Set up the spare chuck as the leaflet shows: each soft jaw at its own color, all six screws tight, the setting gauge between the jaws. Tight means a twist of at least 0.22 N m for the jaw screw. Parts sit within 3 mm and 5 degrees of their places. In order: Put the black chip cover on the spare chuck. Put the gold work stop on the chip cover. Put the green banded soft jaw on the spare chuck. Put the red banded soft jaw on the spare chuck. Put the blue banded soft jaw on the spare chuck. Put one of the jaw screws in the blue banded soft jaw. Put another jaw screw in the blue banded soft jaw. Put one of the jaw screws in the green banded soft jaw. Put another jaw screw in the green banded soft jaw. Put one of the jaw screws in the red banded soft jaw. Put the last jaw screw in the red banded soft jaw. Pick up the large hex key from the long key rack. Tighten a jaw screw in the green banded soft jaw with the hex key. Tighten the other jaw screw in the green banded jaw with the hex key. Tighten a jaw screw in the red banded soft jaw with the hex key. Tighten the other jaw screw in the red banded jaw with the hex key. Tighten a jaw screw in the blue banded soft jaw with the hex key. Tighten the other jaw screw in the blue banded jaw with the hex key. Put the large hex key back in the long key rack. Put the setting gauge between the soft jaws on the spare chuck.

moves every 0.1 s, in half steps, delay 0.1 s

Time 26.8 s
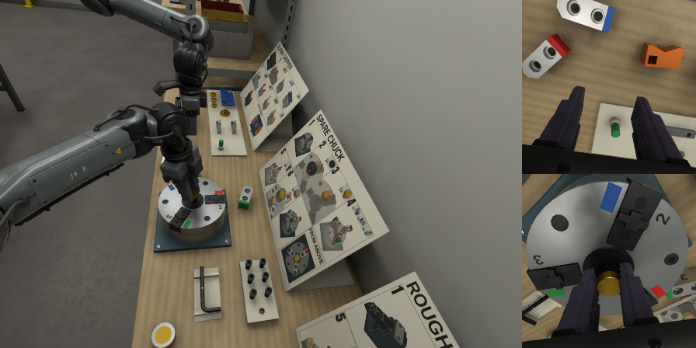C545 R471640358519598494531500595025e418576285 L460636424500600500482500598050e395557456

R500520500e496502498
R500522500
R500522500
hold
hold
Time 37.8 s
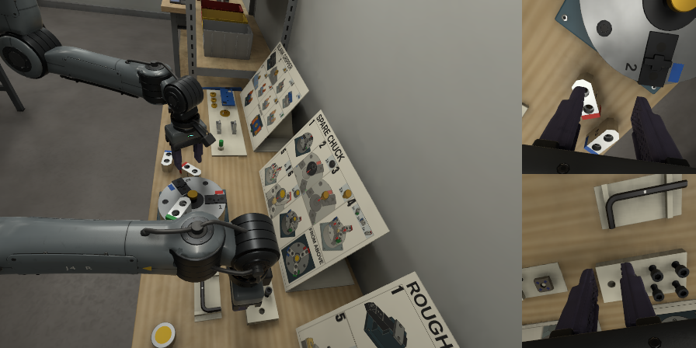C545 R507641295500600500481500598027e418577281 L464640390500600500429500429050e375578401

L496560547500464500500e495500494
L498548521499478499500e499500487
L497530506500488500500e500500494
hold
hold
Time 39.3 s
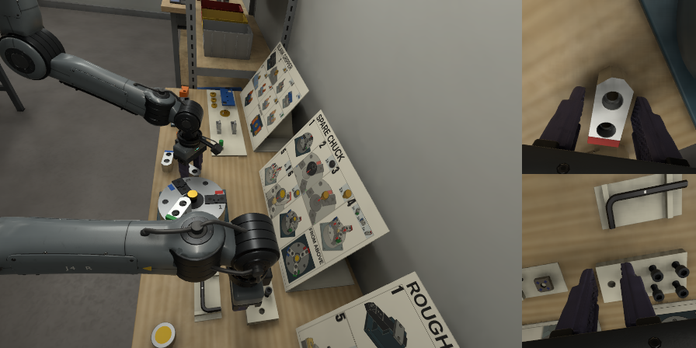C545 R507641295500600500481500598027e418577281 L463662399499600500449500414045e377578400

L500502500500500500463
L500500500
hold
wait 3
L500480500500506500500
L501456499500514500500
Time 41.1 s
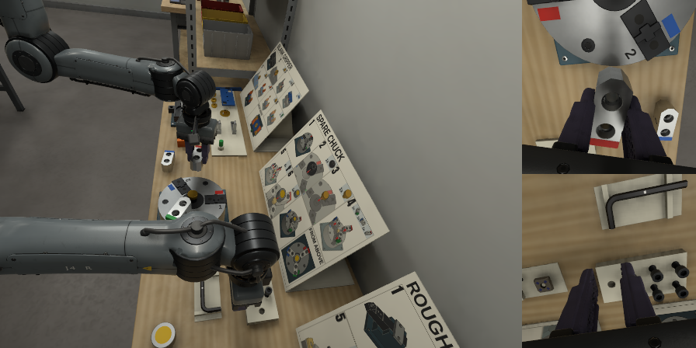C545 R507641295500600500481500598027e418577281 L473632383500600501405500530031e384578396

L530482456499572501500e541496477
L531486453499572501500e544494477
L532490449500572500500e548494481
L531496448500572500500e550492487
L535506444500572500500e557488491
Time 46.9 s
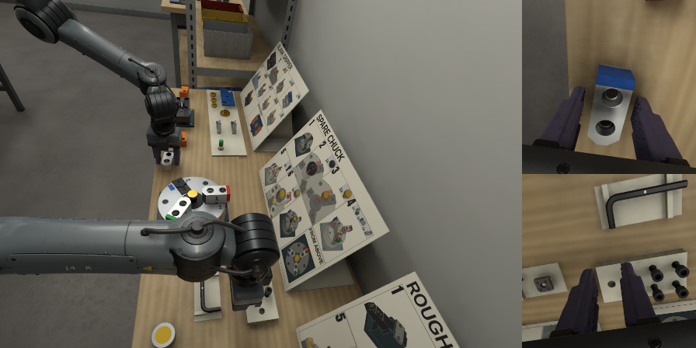C545 R507641295500600500481500598027e418577281 L442663409500600500600500506048e369570433

L501500499500500500460
L501500499500500500467
hold
L500500500
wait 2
L500478497500498500500
L505456490500494500500
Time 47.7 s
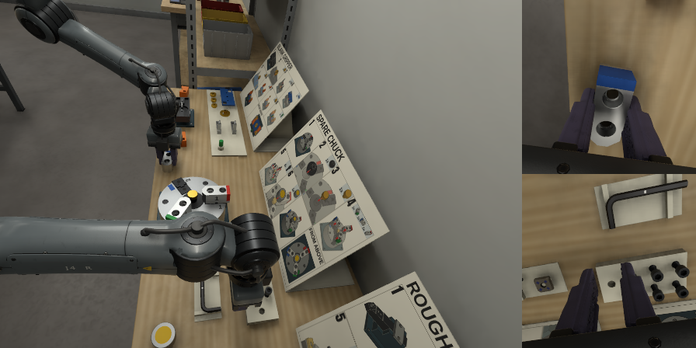C545 R507641295500600500481500598027e418577281 L442662409500600500600500506031e368571432

L516438472500484500500
L525426453501474501500
L534428437501464501500
L539438427500458500500
L542448419500458500500
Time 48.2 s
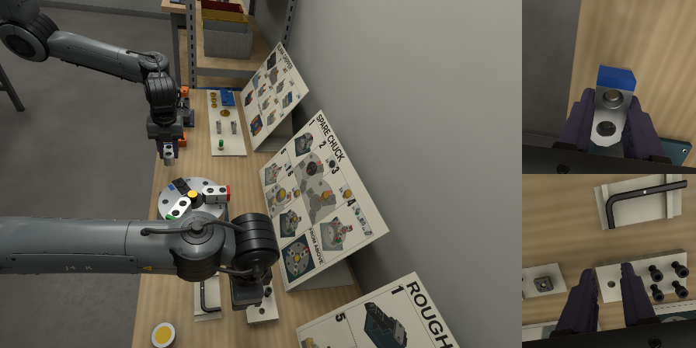C545 R507641295500600500481500598027e418577281 L448644397501600500596500529031e370577404

L545458416501458501500
L547470415501460501500
L547482415500466500500
L535494431499476499500
L524504452499486499500
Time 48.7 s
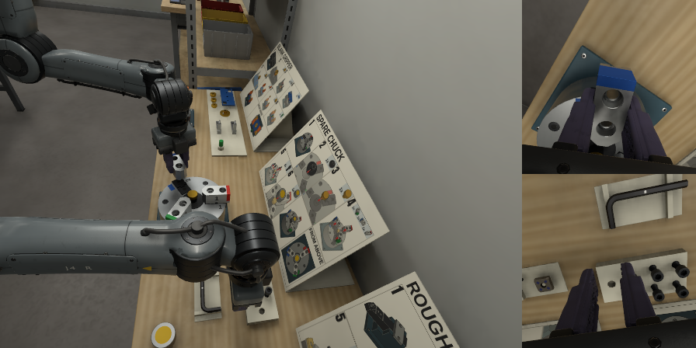C545 R507641295500600500481500598027e418577281 L461636372500600500578500563031e380578395

L511504476
L505500493
hold
hold
L500508500500498500500
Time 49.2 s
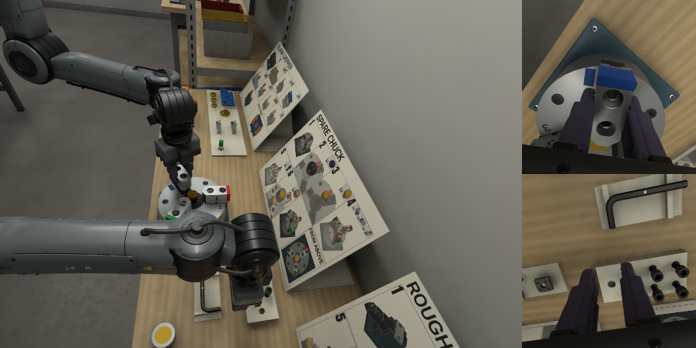C545 R507641295500600500481500598027e418577281 L462636369500600500576500565031e383578395

L500516500
L500514500
L500512500
L500508500
L500504500500500500513
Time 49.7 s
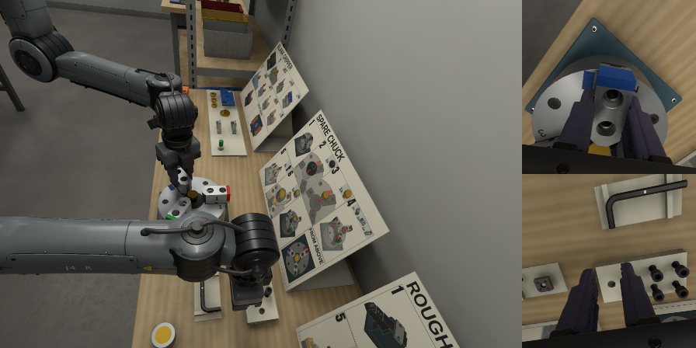C545 R507641295500600500481500598027e418576281 L462640369500600500576500565031e384578399

L500504500
L500506500
hold
hold
hold
hold
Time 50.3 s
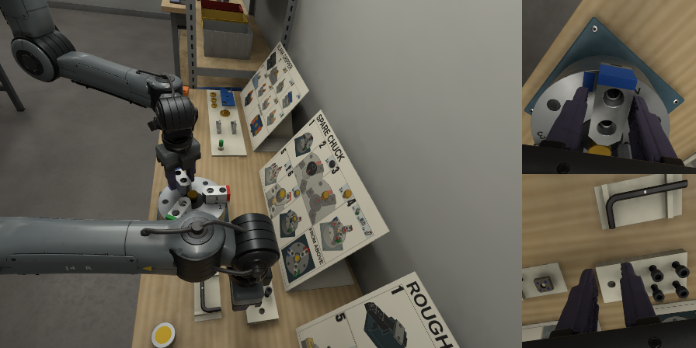C545 R507641295500600500481500598027e418577281 L463641369500600500576500565044e384578400

hold
hold
R503506516 L500478500
R507512534500500497500 L500456500
R513518556502500496500 L498448504
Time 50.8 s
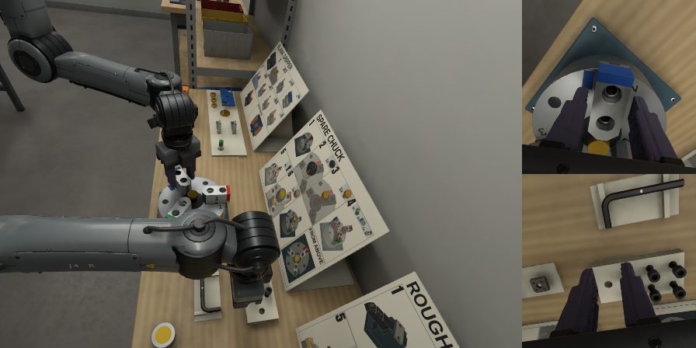C545 R508642299501600500481500598027e419576282 L463636369500600500576500565044e382578395

R515524573502500496500 L492454515500496500486
R517526582500500494500 L479474543500492500500
R516526577500500494500 L467494571501490501500
R513520562500500494500 L459506589501486501500
R509514543502500496500 L459510594500484500500
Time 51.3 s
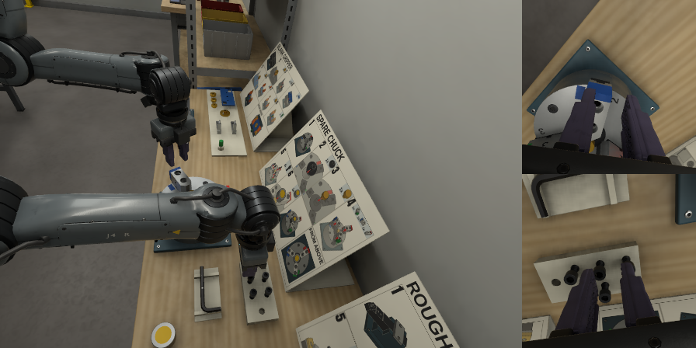C545 R512649319505600500481501598027e426574288 L456630383500600500570500572030e372577388

R505508520 L456514594500484500500e461494495
L456518594501484499500e469494496
L459518594501484499500e476494497
L459516591501486501500
L465514572501490501500
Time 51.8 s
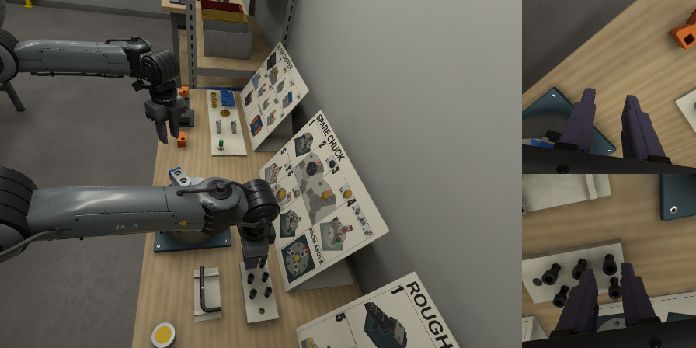C545 R512650322506600501481500598027e427573289 L444635410500600500558500581030e365575385

L478512550500494500500
L489506526
hold
hold
hold
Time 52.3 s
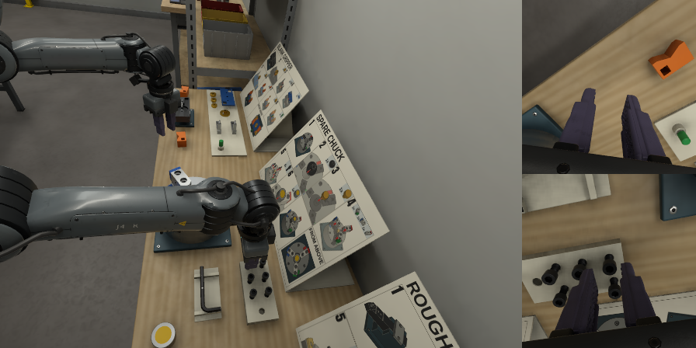C545 R512650322506600501481500598027e427573289 L441636416500600500556500583030e364575385

R501514501
R501526501
R500524500
R500516500500500500473
R500508500
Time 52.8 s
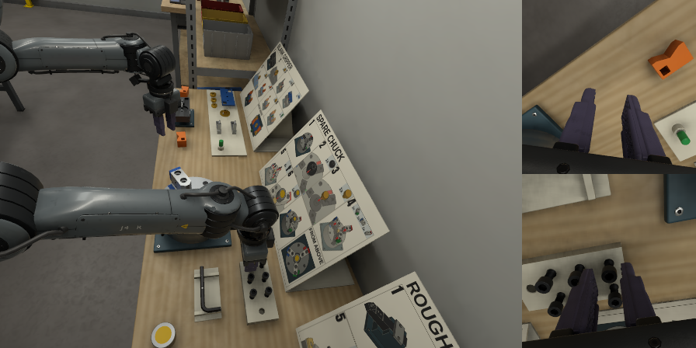C545 R513655322506600501481500598027e429573290 L441636416500600500556500583030e364575385

R500504500
R500502500
hold
hold
hold
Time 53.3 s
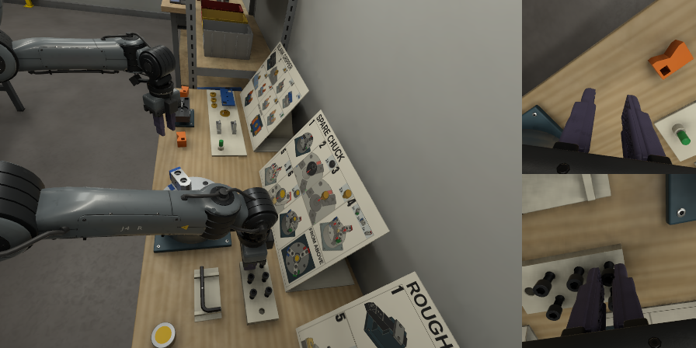C545 R513655322506600501481500598013e429573290 L441636416500600500556500583030e364575385

hold
R500480500
R497460503
R488452511500502500500
R475448523500504500500
R460442539500508500500
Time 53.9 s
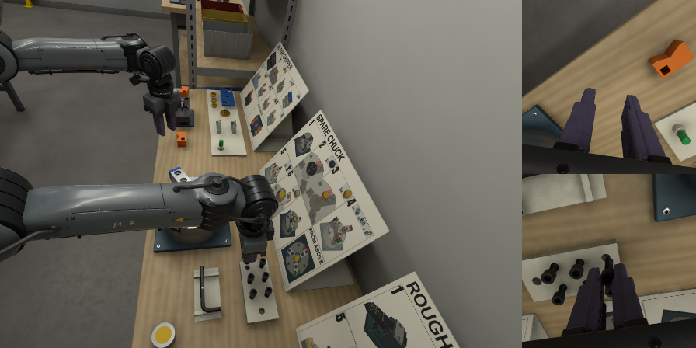C545 R510645324507600501483500599013e424574289 L441636416500600500556500583030e364575385

R446440551499514501500
R439444558500518503500
R436448561501522501500
R433452563500524500500
R432454565499524501500
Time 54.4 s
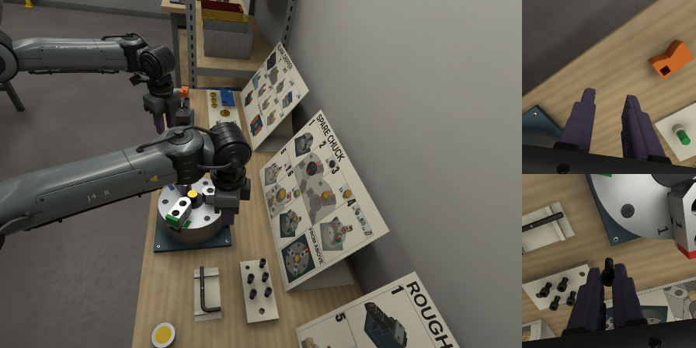C545 R493629340507600500501500600013e417576286 L441636416500600500556500583030e364575385

R430460566499524501500
R430466569501524501500
R429474570501522501500
R427482571500522500500
R429494570500520500500
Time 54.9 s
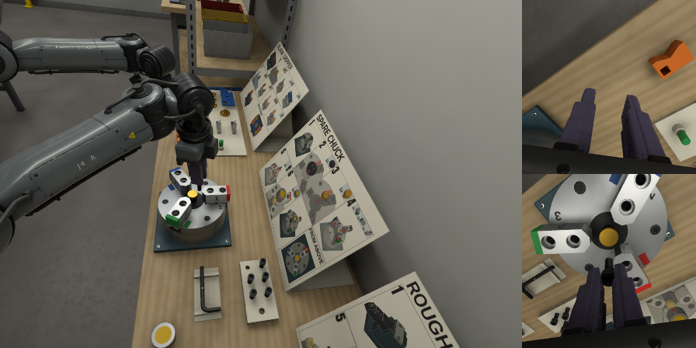C545 R471621362506600498525500597013e420576287 L441636416500600500556500583030e364575385

R430502566500516500500
R444508554501512501500
R463512536501508501500
R482508519
R494502505
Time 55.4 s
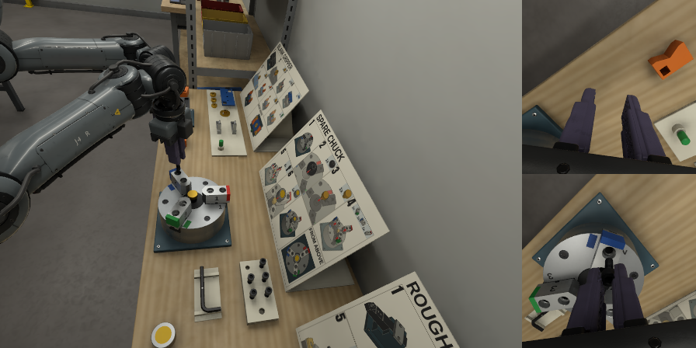C545 R460623372506600498533500594013e419575294 L441636417500600500556500583030e364575385

hold
hold
R500508500
R500516500
R499522499
R499526499
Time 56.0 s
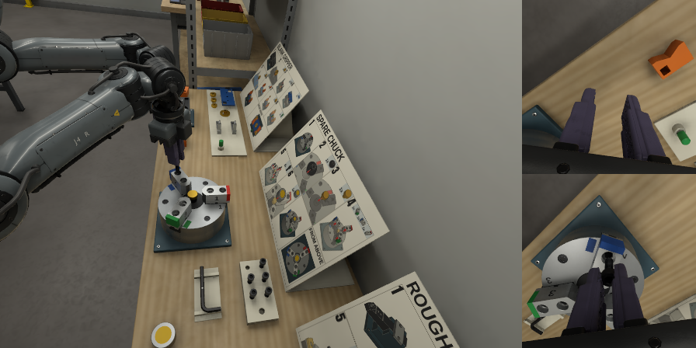C545 R460625372506600498533500594013e418575294 L441636416500600500556500583030e364575385

R500532500
R501534501
R500528500
R499522499500500500510
R500512500500500500509
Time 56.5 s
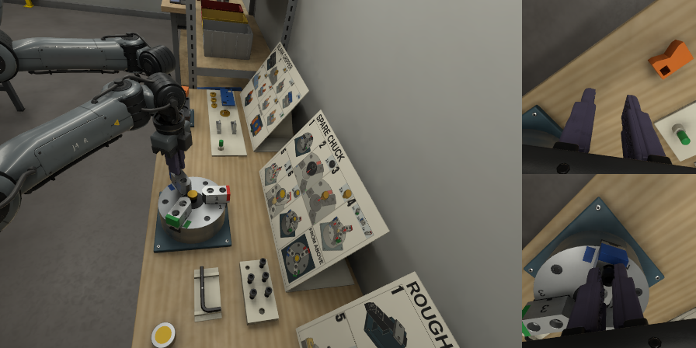C545 R459633372505600498533500594013e414575295 L441636416500600500556500583030e364575385

R501504501
R500502500
hold
hold
hold
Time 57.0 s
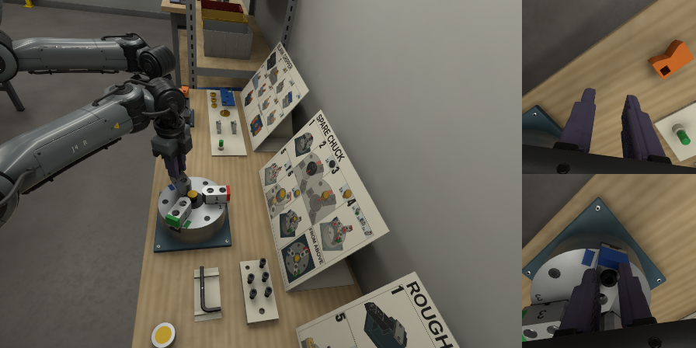C545 R460635372505600498533500594022e414575296 L441636416500600500556500583030e364575385

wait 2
R501480499
R504462496500500500505
R524462481500496500500 L500500500
R546472464500492500500
R566488448500488500500
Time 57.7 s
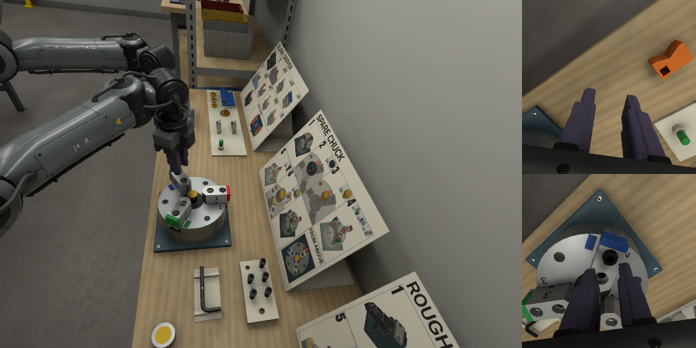C545 R467627367506600499529500596027e417576292 L441636416500600500556500583030e364575385

R577502439500484500500
R580514436500482500500
R580520436500480500500
R579524439499478499500
R579528439499478499500
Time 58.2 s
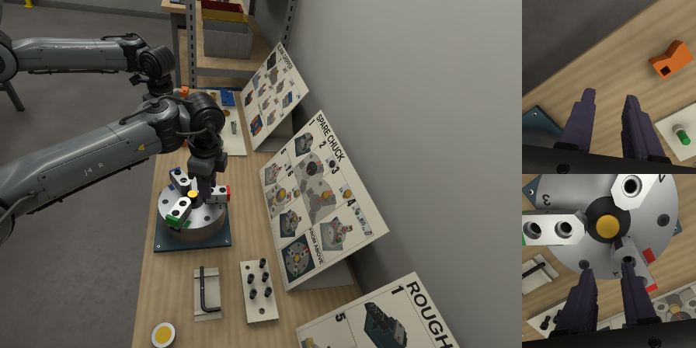C545 R487631351506600500512500599027e418576290 L441636416500600500556500583030e364575385

R579532439500478500500
R577534439500476500500
R575538440499478499500
R577540441499480499500
R575542443501482499500
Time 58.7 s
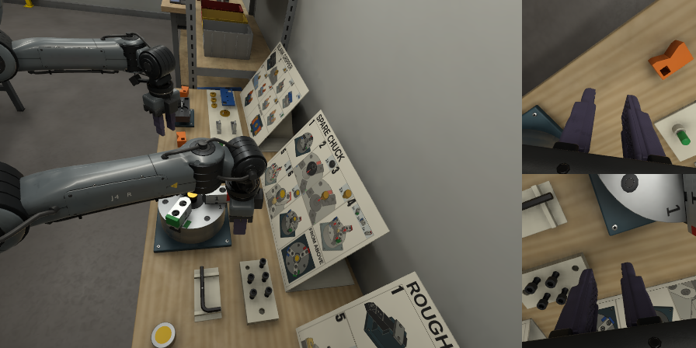C545 R509641334505600500491500600027e426573292 L441636416500600500556500583030e364575385

R568542447501486499500
R553536457499490499500
R538526471499492499500
R519514485
hold
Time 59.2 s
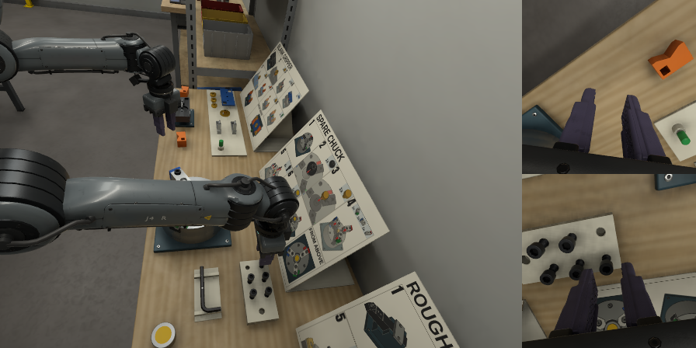C545 R521650324506600501481500598027e437569292 L441636416500600500556500583030e364575385

R499502499
hold
R500502500
R500512500
R500524500
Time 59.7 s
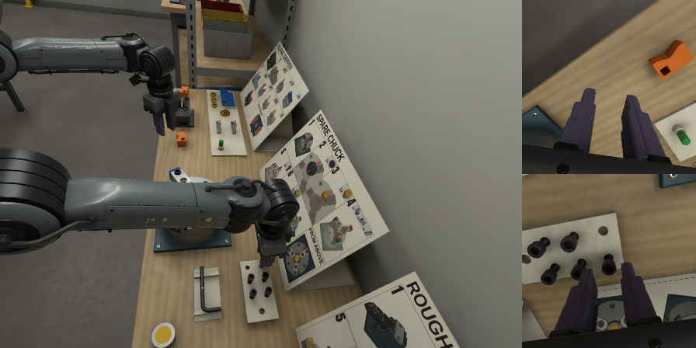C545 R521652323506600501481500598027e438569292 L441636416500600500556500583030e364575385

R500524500
R499516501500500500473
R500508500
R500504500
hold
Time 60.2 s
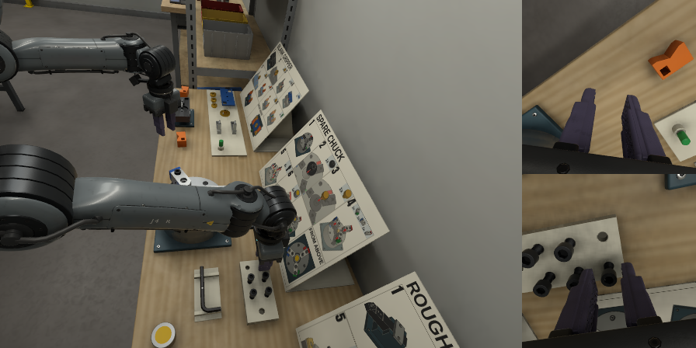C545 R521655323506600501481500598014e439568293 L441636416500600500556500583030e364575385

hold
hold
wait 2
R500482500
R499460501
R488444508500502500500
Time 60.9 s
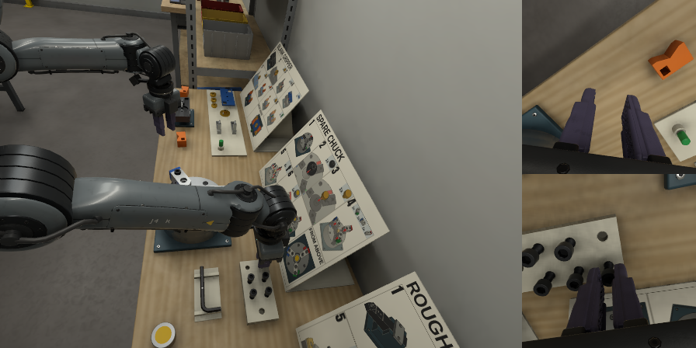C545 R521652324506600501481500598013e437569292 L441636417500600500556500583030e364575385

R474436519500506500500
R456436535500510500500
R441440545500516500500
R432448550500518503500
R429454553500520503500
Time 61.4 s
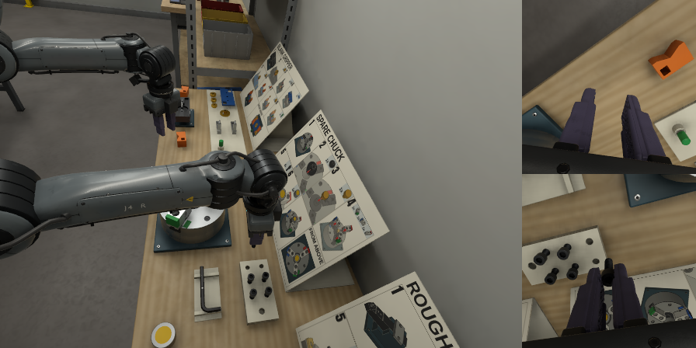C545 R510635332507600501491500600013e425574290 L441636417500600500556500583030e364575385

R429458556500524500500
R425464557500524500500
R424472556501524501500
R425474557501524501500
R422478560499522501500
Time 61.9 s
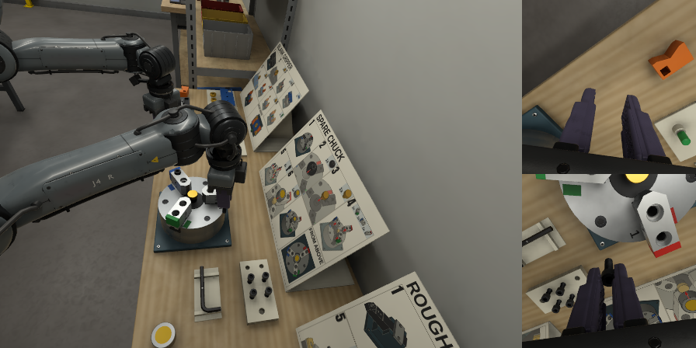C545 R490625347506600500513500599013e419576288 L441636416500600500556500583030e364575385

R422484560499520501500
R423492559500520500500
R429498556501516501500
R443502544501510501500
R460504531500506500500
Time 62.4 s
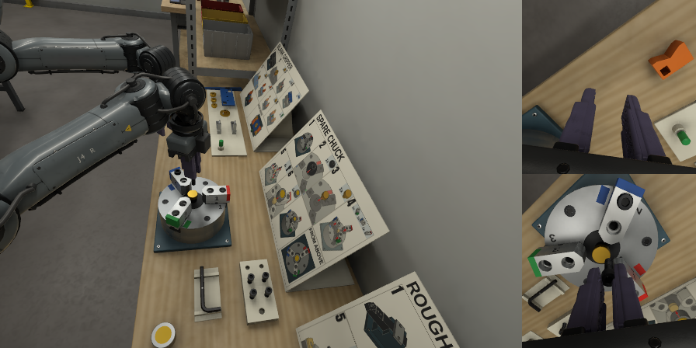C545 R469622363506600498531500595013e419576289 L441636417500600500556500583030e364575385

R478502514500504500500
hold
R500500500
hold
hold
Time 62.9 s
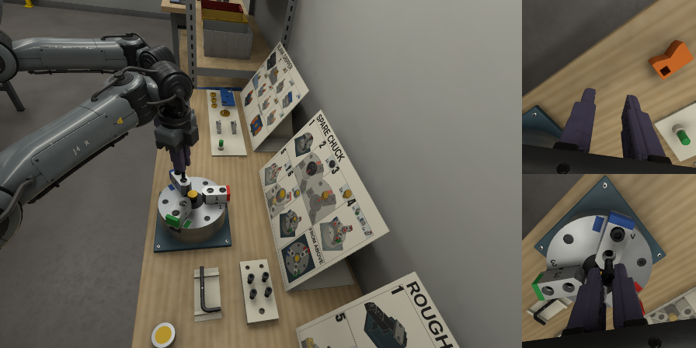C545 R465623366506600498533500594013e419576290 L441636417500600500556500583030e364575385

R500508500
R500516500
R500522500
R500526500
R500530500
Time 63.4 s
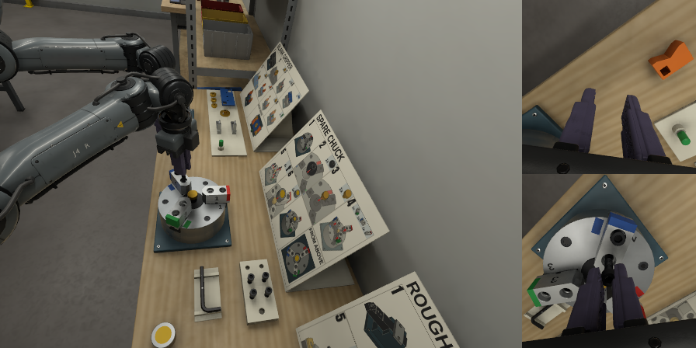C545 R465627366506600498533500594013e417576291 L441636416500600500556500583030e364575385

R499534501
R500530500
R500522500500500500510
R500512500500500500509
hold
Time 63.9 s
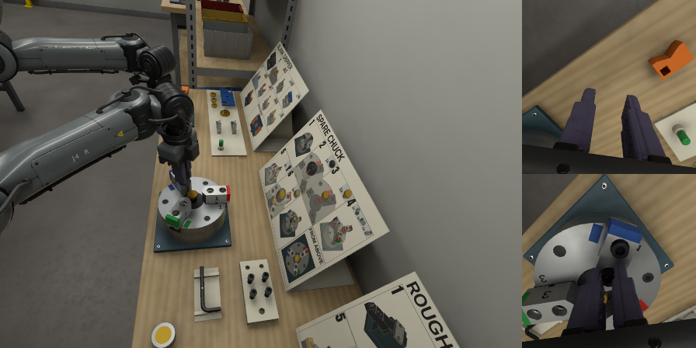C545 R465634366505600498533500594013e415576292 L441636417500600500556500583030e364575385

hold
hold
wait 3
R500486500
R504472496500498500505
R519474480
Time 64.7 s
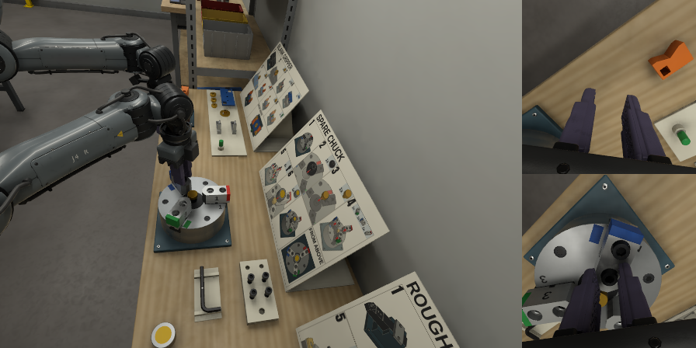C545 R465632366506600498533500594022e415576291 L441636417500600500556500583030e364575385

R536484462500494500500
R551496446500490500500
R560504435500486500500
R566510430500482500500
R566516430500478500500
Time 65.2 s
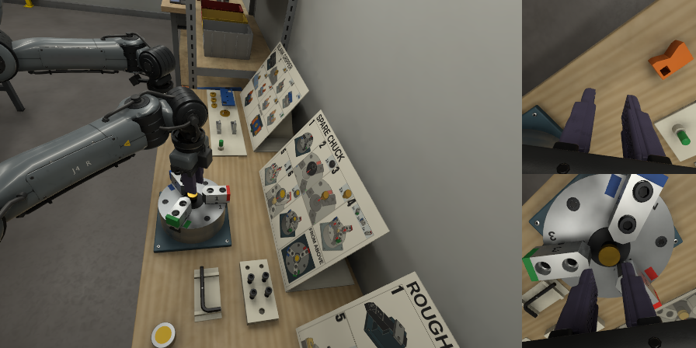C545 R477630353506600499524500597027e415577286 L441636416500600500556500583030e364575385

R566520430500476500500
R564524431500476500500
R563528432499476499500
R563530432499478499500
R563534432500478500500
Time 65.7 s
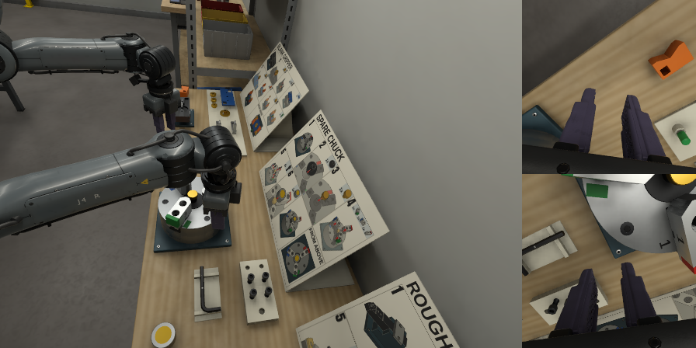C545 R497638331505600500499500600027e416577286 L441636417500600500556500583030e364575385

R560536435501480499500
R558540439500482497500
R554540443499484499500
R543532455500490500500
R528524469500494500500
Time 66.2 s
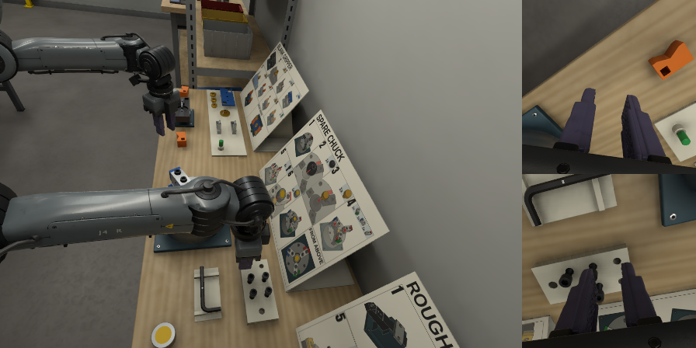C545 R511647316506600501483500599027e425574286 L441636416500600500556500583030e364575385

R513514485
R503504494
R500500500
hold
R500502500
R501514499
